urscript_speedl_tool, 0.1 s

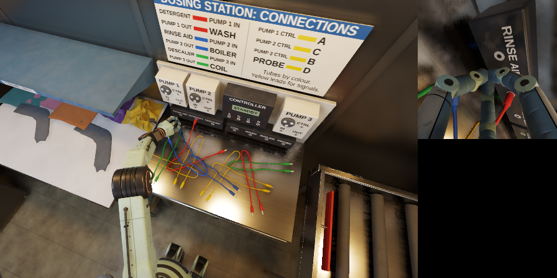R -206 940 634, 40 48 78, 79 -62 -2, 0, tips 0 -6 146, 5 3 146, -5 3 147. Base. Camera 1909, -2 88 48, 100 2 0

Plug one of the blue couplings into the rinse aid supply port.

speedl(in_tool([-0.022, -0.001, -0.004, 0.41, -0.15, -0.20]), a=5)
rq_move(222)
set_thumb([0.000, -0.086, 0.029])
set_index([0.101, 0.058, 0.039])
set_middle([-0.102, 0.068, 0.039])
set_base([0.000, 0.000, 0.00])
